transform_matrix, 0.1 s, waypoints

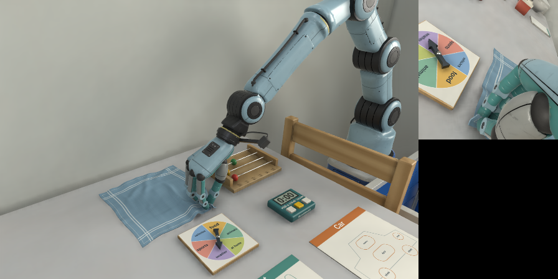R 286 768 757, 0 3 -100, 3 100 3, 0, tips 19 53 145, 25 67 149, 5 63 146, -15 63 145, -33 66 130. Camera -239 1174 1267, 71 -55 -45, -61 -79 1
matrix: -1.000 0.031 0.000 0.286 0.031 0.999 0.025 0.768 0.001 0.025 -1.000 0.757; gripper: 0.000; thumb: 0.019 0.053 0.145; index: 0.025 0.067 0.149; middle: 0.005 0.063 0.146; ring: -0.015 0.063 0.145; little: -0.033 0.066 0.130

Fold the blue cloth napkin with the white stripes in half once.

matrix: -1.000 0.031 0.001 0.287 0.031 0.999 0.021 0.768 0.000 0.021 -1.000 0.756; thumb: 0.021 0.072 0.136; index: 0.024 0.052 0.143; middle: 0.006 0.060 0.145; ring: -0.015 0.062 0.145; little: -0.033 0.065 0.130
